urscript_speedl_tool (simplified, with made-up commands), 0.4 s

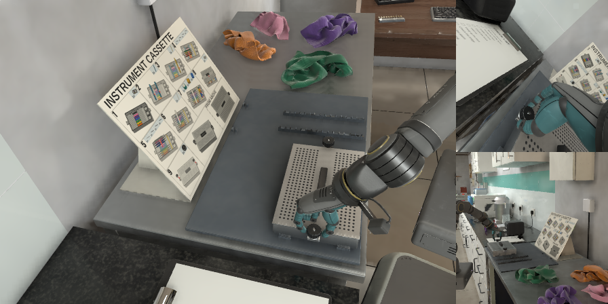R 100 580 406, 0 100 0, -96 0 29, 18, tips 15 18 104, 13 58 106, 5 38 59. Base. Camera 642, -7 67 74, 99 11 0

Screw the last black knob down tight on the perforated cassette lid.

speedl(in_tool([0.000, 0.000, 0.000, 0.00, 0.00, 0.00]), a=5)
rq_move(230)
set_thumb([-0.042, 0.022, 0.000])
set_index([0.040, -0.019, 0.000])
set_middle([0.000, 0.000, 0.000])
set_base([0.000, 0.000, 0.000])
